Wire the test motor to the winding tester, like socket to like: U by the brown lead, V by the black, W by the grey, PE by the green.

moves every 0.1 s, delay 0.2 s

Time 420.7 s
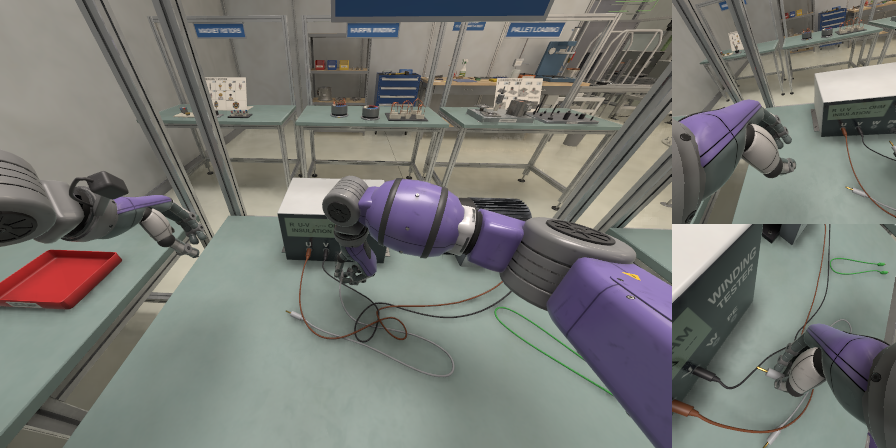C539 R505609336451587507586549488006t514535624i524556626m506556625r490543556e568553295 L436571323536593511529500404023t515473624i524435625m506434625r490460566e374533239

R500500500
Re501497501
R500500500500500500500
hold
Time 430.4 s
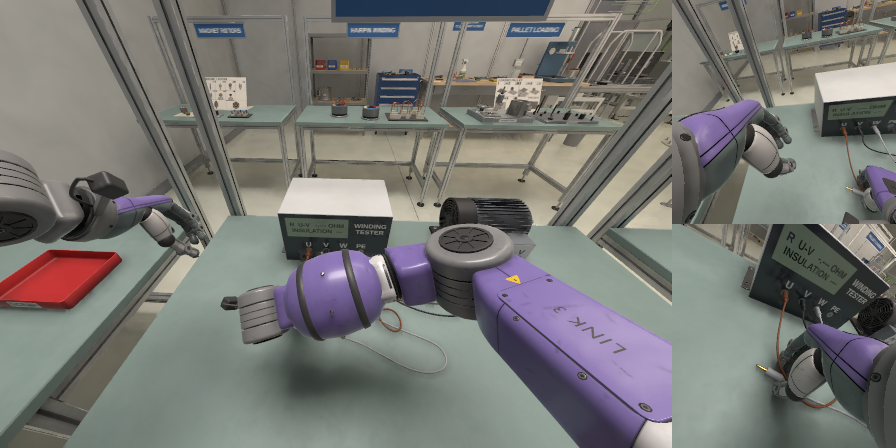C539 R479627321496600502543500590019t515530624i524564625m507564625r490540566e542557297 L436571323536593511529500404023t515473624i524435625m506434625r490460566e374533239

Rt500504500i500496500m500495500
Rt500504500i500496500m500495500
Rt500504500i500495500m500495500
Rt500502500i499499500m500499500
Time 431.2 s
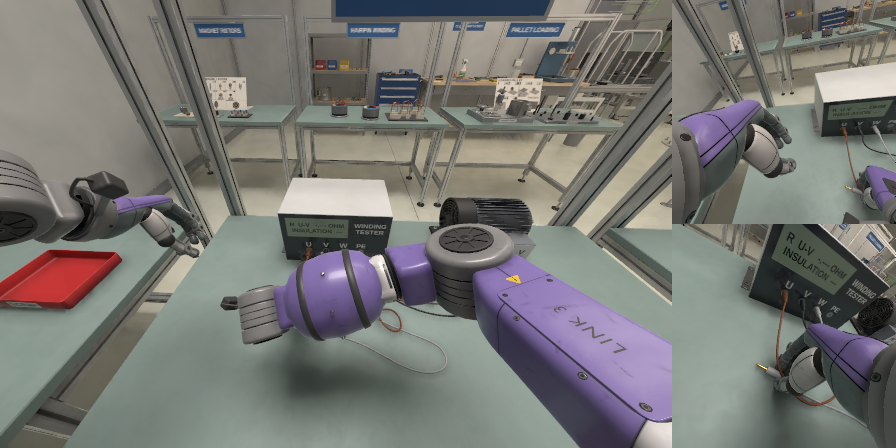C539 R479627320496600502543500590007t515535625i524558626m506556625r490540565e543557297 L436571323536593511529500404023t515473624i524435625m506434625r490460566e374533239

Rr500500497
Rt501514495
Ri498493497r500500497
hold
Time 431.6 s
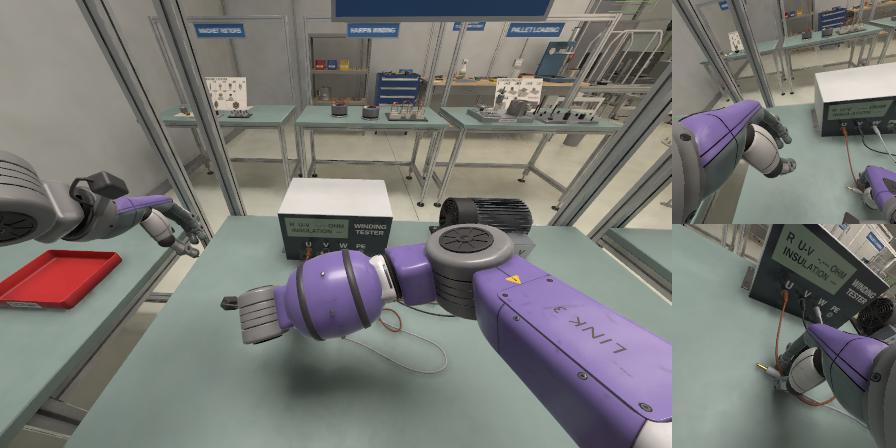C539 R479627321496600502543500590006t515536625i524558626m506555626r490540561e543557297 L436571323536593511529500404023t515473624i524435625m506434625r490460566e374533239

Rr500501497
R499495500
R498483501
R499468502500502501500r500501498
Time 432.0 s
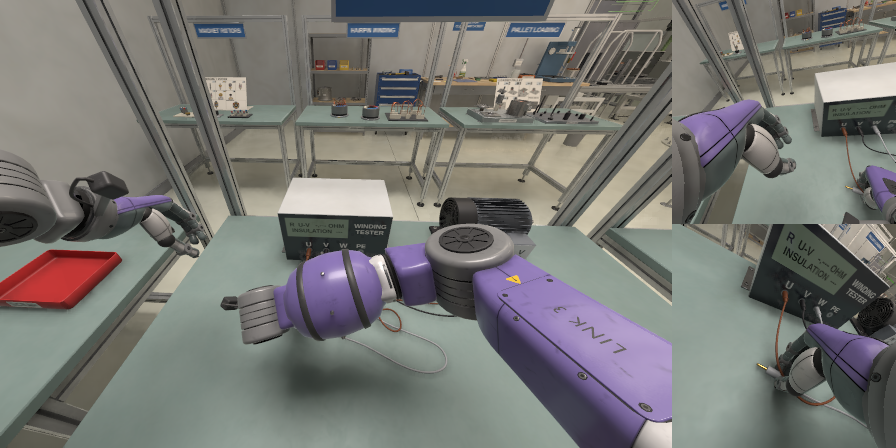C539 R479627320496600502543500590006t515536624i524558625m506555626r490541558e543557297 L436571323536593511529500404023t515473624i524435625m506434625r490460566e374533239

R503456503500506500500e503478506
R514457504500509500500e510477506
R530465504500510500500e524481504
R543478504500511500500e534489501
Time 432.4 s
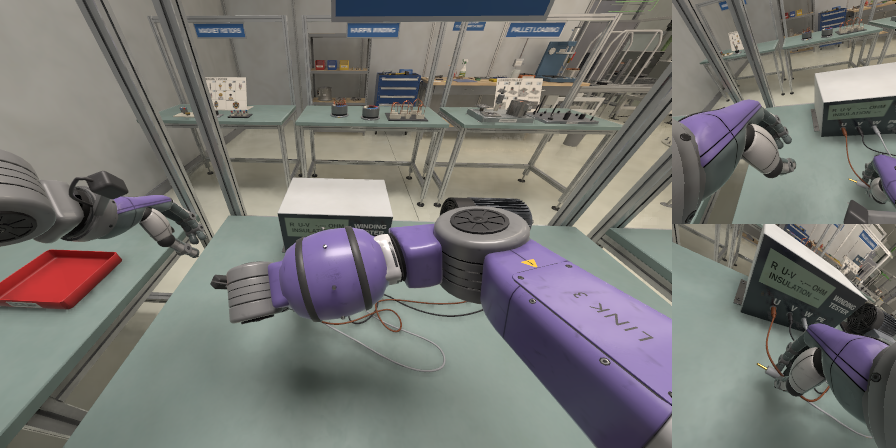C539 R480612321495600503548500588006t515536624i524558625m506555626r490542556e544551298 L436571323536593511529500404023t515473624i524435625m506434625r490460566e374533239

R550489505500513500500e539492498
R552498504499514499500e537485497
R553501504499514499500e535476497
R551503504500515500500e535483494
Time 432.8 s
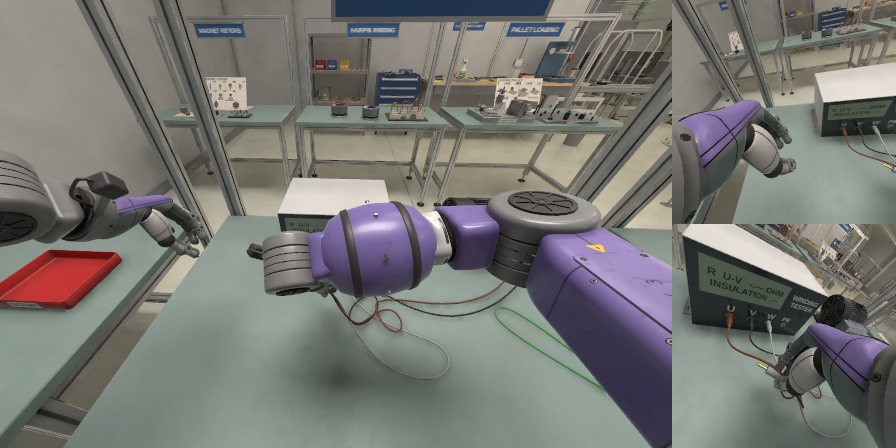C539 R500604323495600504563500578006t515536624i524558625m506555626r490542556e557545299 L436571324536593511529500404023t515473624i524435625m506434625r490460566e374533239

R552502504500516500500e536494490
R552502503499516499500e534498488
R552503503499516499500e534500486
R551502504500516500500e534500484
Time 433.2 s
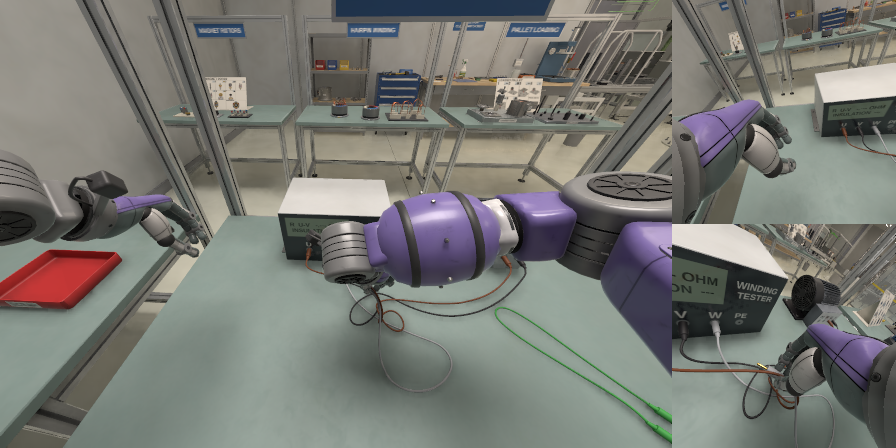C539 R523605325496600504579500561006t515536624i524558625m506555626r490542556e574538296 L436571323536593511529500404023t515473624i524435625m506434625r490460566e374533239

R552502504500516500500e532500482
R552502504500516499500e530499482
R553502504500517499500e528499481
R553503503500516499500e527500480
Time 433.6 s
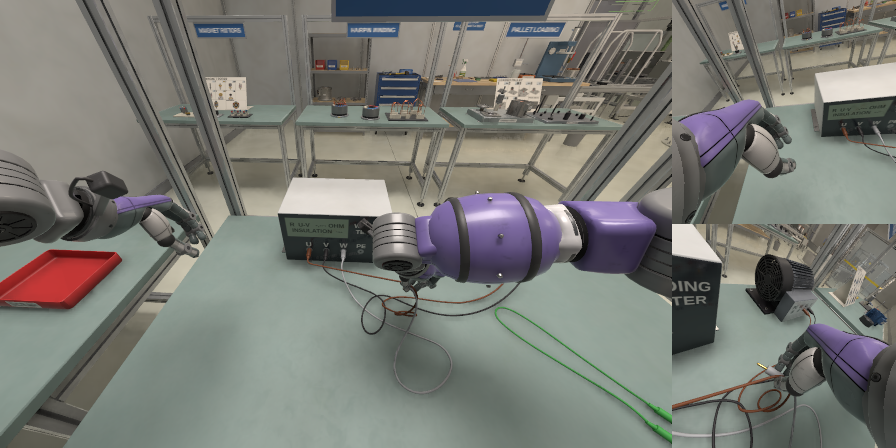C539 R546606326497600505592501540006t516535625i524558625m506555626r490542556e589538289 L436571323536593511529500404023t515473624i524435625m506434625r490460566e374533239

R553502503500515500500e525498479
R554502503500515500500e523499479
R555501503500515499500e520499480
R557503503500514499500r500501500e519499480
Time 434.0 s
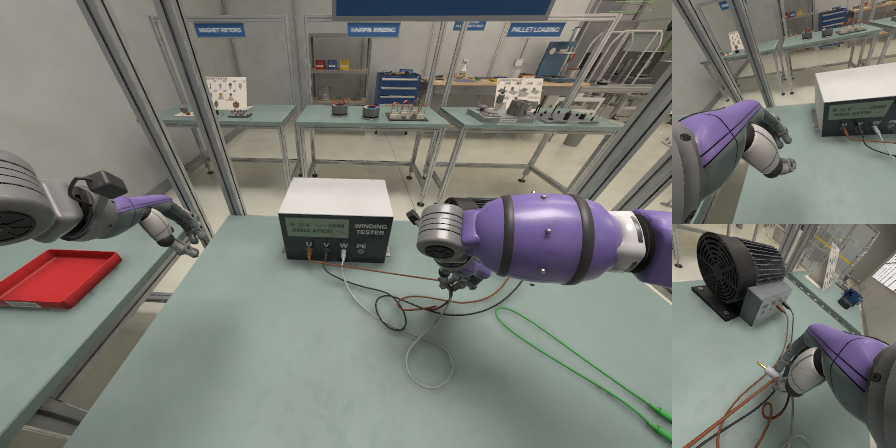C539 R568607328498600505599501517006t518533625i523556625m506552624r490542556e601538280 L436571323536593511529500404023t515473624i524435625m506434625r490460566e375533239

R557502503500513499500e517499480
R557502502500512499500t499519495e515499482
R555502502500510499500t499523494e513499483
R542502503500507500500t499497501i501504502m501502502r500497510e508500489
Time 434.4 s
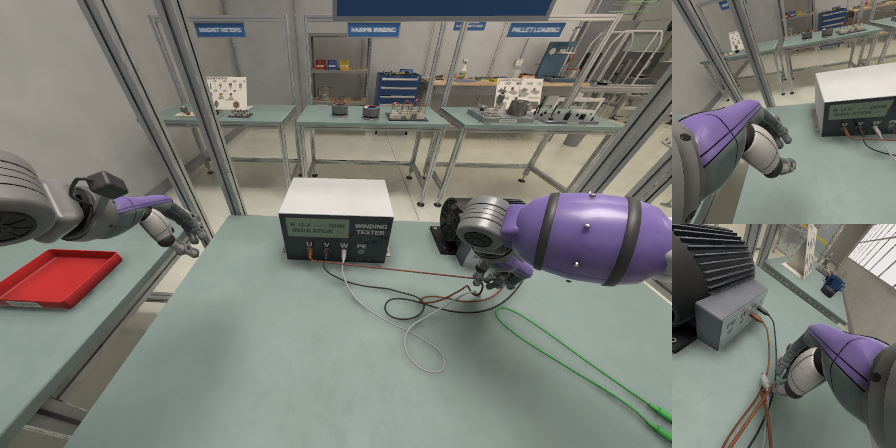C539 R592608329500600505600500496000t517536624i522551623m506549623r490543556e609538272 L436571323536593511529500404023t515473624i524435625m506434625r490460566e375533239

R520500502t499500502i501500502m501499502
R504500501
Ri500496500m500500501
Rt499505498m500499499
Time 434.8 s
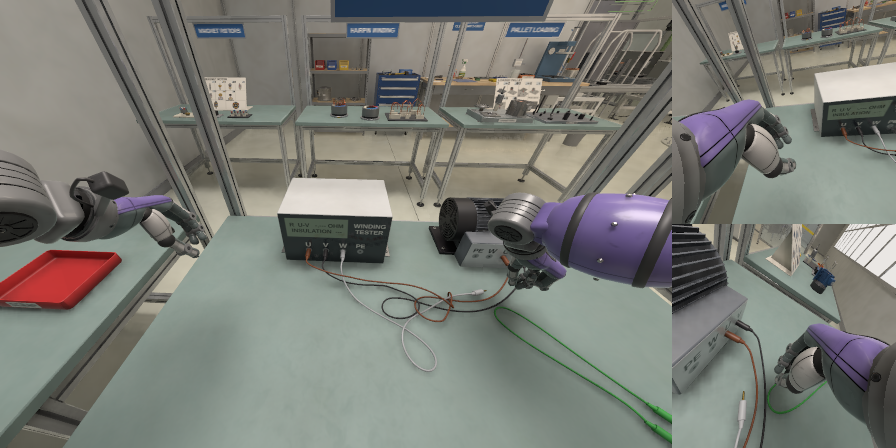C539 R606609330500600505599501488000t516541624i524554626m506550625r490540565e612537267 L436571323536593511529500404023t515473624i524435625m506434625r490460566e374533239

R500500500i500497499r500501498
hold
R500500500r500500497
R497496498501498500500t499503499i499499499m499500499 L505504502500500501500
